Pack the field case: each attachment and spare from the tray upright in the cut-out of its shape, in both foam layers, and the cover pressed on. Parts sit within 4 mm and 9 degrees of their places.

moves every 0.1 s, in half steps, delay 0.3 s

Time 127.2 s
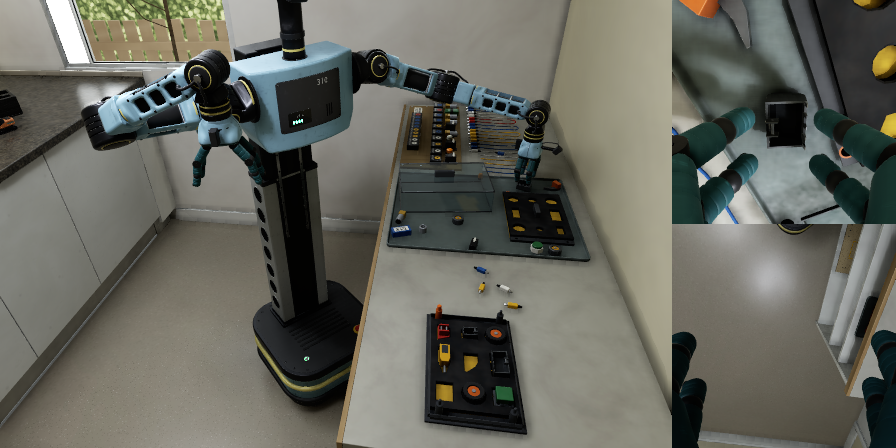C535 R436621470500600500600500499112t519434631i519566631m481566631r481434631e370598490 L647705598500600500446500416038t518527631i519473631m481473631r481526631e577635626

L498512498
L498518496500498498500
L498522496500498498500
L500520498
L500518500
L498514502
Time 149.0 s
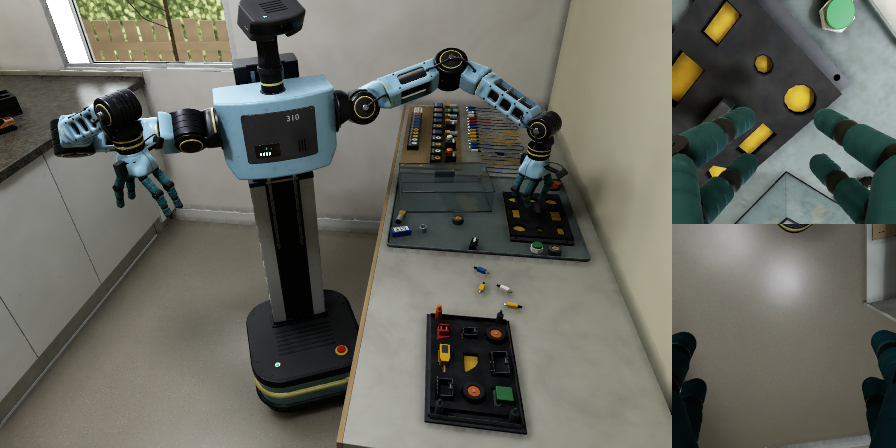C535 R386638479500600500593500462112t519434631i519566631m481566631r481434631e332616516 L630689541501600500416500446038t518527631i519473631m481473631r481527631e574609588

B450530463
B454527467
B459524471
B465520475
B471516479
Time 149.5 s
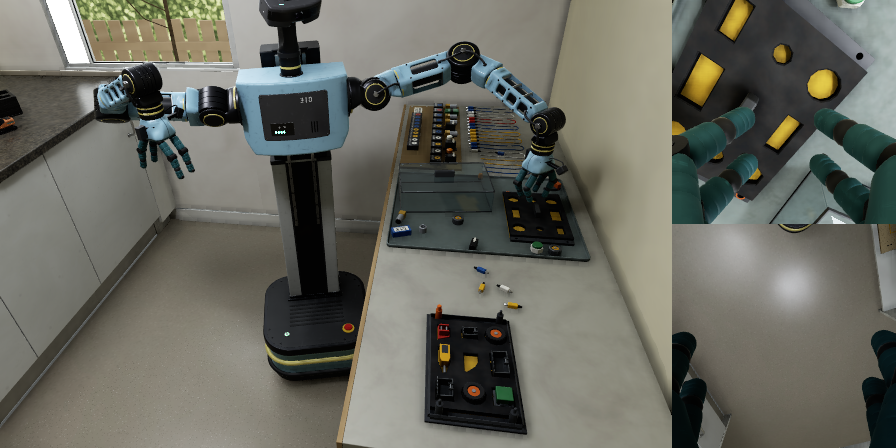C535 R384638518500600500587500450112t519434631i519566631m481566631r481434631e336616567 L634689547500600499409500458038t518527631i519473631m481473631r481527631e586609601

B478512484
B485509489
B492505494
hold
hold
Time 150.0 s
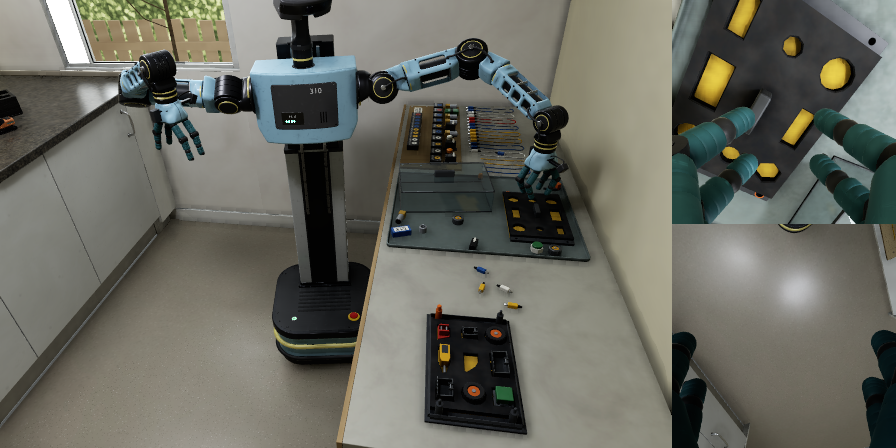C535 R385638544500600500582500443112t519434631i519566631m481566631r481434631e342616596 L637689550500600499406500466038t518527631i519473631m481473631r481527631e594609608

hold
hold
hold
B499501500
B494506500
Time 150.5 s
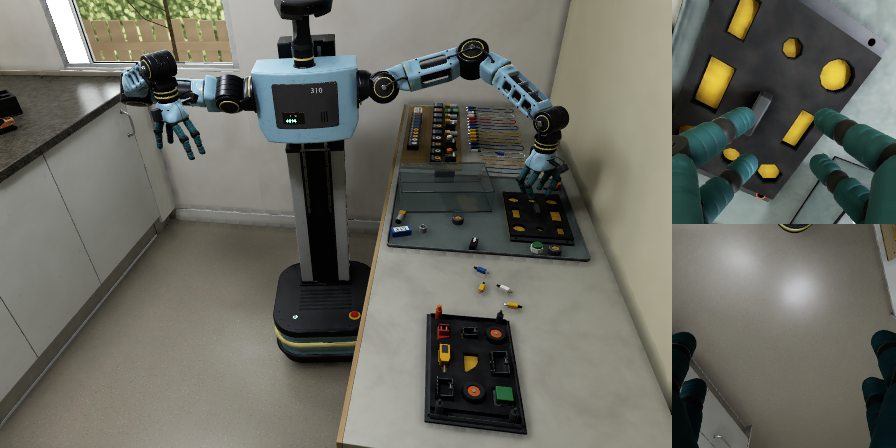C535 R385639545500600500582500442112t519434631i519566631m481566631r481434631e343616600 L637689549501600500406500467038t518527631i519473631m481473631r481527631e595609609

B488514500
B484518500
B488513500
hold
hold
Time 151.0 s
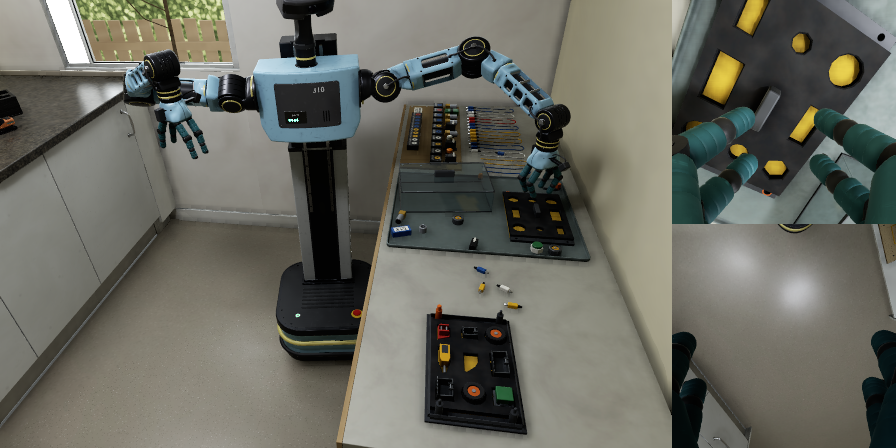C535 R387639547500600500582500442112t519434631i519566631m481566631r481434631e345616602 L638689551501600500406501467038t518527631i519473631m481473631r481527631e597609612

hold
hold
hold
hold
hold
